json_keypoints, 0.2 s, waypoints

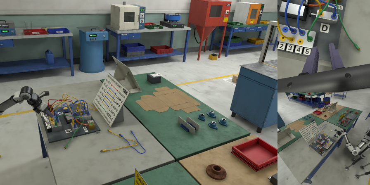R 683 267 177, 52 16 -84, 49 -86 14, 24. Base. Camera 691 -1183 1003, 35 83 -43, 93 -36 5
{"arm": {"points": [620.7, 247.9, 277.9, 671.9, 285.9, 173.8, 693.8, 247.8, 180.1]}, "base": [0.0, 0.0, 0.000]}

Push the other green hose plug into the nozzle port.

{"arm": {"points": [630.5, 218.4, 301.1, 680.5, 245.0, 193.0, 705.4, 210.4, 205.1]}, "base": [0.1, 0.0, 0.000]}
